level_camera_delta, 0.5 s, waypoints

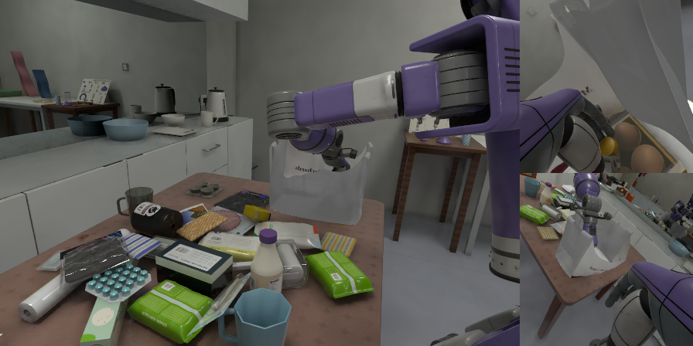R 638 161 1194, 0 100 -5, -99 0 -11, 31, tips 15 15 124, 15 79 125, 6 43 74, -10 40 66. L 284 383 1016, 0 100 0, -57 0 -82, 26, tips 14 -27 124, 24 -68 125, 6 -69 125, -10 -43 56. Base. Camera 465, 1 31 95, 100 -4 0

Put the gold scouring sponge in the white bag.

R500501500500500500501t500501500i500500500m500500499r500500500 L500500500500500500516t500509500i500493500m500493500r500502509 B500500500
